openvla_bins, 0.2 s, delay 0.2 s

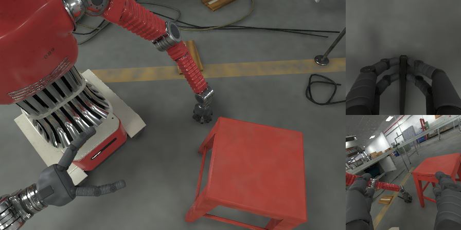R -165 105 532, 83 -47 31, 50 86 -3, 126, tips 18 -74 147, 18 74 147, -18 74 147, -18 -74 147. L 169 20 1261, 7 49 87, -98 -11 14, 14, tips 18 15 146, 18 -16 145, -18 -16 145, -18 15 145. Camera 1131, -3 -49 -87

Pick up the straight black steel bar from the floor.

128 128 128 128 128 128 255 128 128 128 128 128 128 128 128 128 128 128 128 132 112 138 129 125 128 60 128 130 128 128 126 128 128 126 128 128 130 128
